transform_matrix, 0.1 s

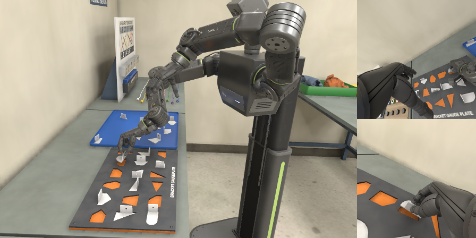R 577 -18 54, 29 22 -93, 89 -41 18, 0, tips 12 35 104, 19 46 105, 5 45 105, -9 36 47, -18 35 43. L 459 118 324, 0 0 -100, -100 0 0, 81, tips 13 10 103, 18 -89 104, 3 -90 105, -11 -90 102, -24 -88 86. Base. Camera 705 960 571, -32 -88 -35, -94 33 4
right matrix: 0.345 0.892 0.292 0.577 0.884 -0.413 0.218 -0.018 0.315 0.183 -0.931 0.054; gripper: 0.000; thumb: 0.012 0.035 0.104; index: 0.019 0.046 0.105; middle: 0.005 0.045 0.105; ring: -0.009 0.036 0.047; little: -0.018 0.035 0.043
left matrix: 0.003 -1.000 -0.002 0.459 -1.000 -0.003 -0.002 0.118 0.002 0.002 -1.000 0.324; gripper: 0.081; thumb: 0.013 0.010 0.103; index: 0.018 -0.089 0.104; middle: 0.003 -0.090 0.105; ring: -0.011 -0.090 0.102; little: -0.024 -0.088 0.086
base: 0.000 0.000 0.000

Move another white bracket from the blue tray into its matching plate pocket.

right matrix: 0.345 0.892 0.292 0.577 0.884 -0.413 0.217 -0.018 0.314 0.183 -0.931 0.054; thumb: 0.014 0.047 0.099; index: 0.018 0.040 0.103; middle: 0.005 0.039 0.102; little: -0.018 0.034 0.043
left matrix: 0.003 -1.000 -0.001 0.459 -1.000 -0.003 -0.001 0.118 0.001 0.001 -1.000 0.324
